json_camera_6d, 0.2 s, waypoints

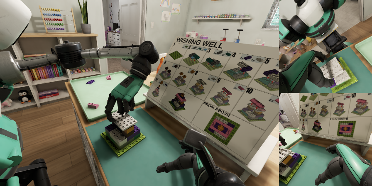R 97 181 364, -51 37 77, 71 -31 63, 96, tips 15 -12 123, 21 106 124, 4 106 125, -13 107 122, -28 104 102. L -61 69 443, -3 88 48, 74 -30 61, 69, tips 15 -5 125, 24 -89 126, 6 -89 126, -10 -40 66, -21 -39 59. Camera 393, 4 -88 -48
{"right": {"position": [0.097, 0.181, 0.364], "rotation": [-0.474, -0.874, 0.108, 0.715, -0.310, 0.627], "gripper": 0.096, "thumb": [0.015, -0.012, 0.123], "index": [0.021, 0.106, 0.124], "middle": [0.004, 0.106, 0.125], "ring": [-0.013, 0.107, 0.122], "little": [-0.028, 0.104, 0.102]}, "left": {"position": [-0.061, 0.069, 0.443], "rotation": [-0.677, -0.370, 0.637, 0.736, -0.302, 0.606], "gripper": 0.069, "thumb": [0.015, -0.005, 0.125], "index": [0.024, -0.089, 0.126], "middle": [0.006, -0.089, 0.126], "ring": [-0.010, -0.040, 0.066], "little": [-0.021, -0.039, 0.059]}}

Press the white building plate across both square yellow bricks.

{"right": {"position": [0.097, 0.180, 0.364], "rotation": [-0.474, -0.874, 0.108, 0.715, -0.310, 0.627], "gripper": 0.096, "thumb": [0.015, -0.012, 0.123], "index": [0.021, 0.106, 0.124], "middle": [0.004, 0.106, 0.125], "ring": [-0.013, 0.107, 0.122], "little": [-0.028, 0.104, 0.102]}, "left": {"position": [-0.061, 0.069, 0.443], "rotation": [-0.676, -0.370, 0.637, 0.736, -0.302, 0.606], "gripper": 0.062, "thumb": [0.015, -0.008, 0.125], "index": [0.023, -0.086, 0.126], "middle": [0.006, -0.085, 0.126], "ring": [-0.010, -0.040, 0.066], "little": [-0.021, -0.039, 0.059]}}
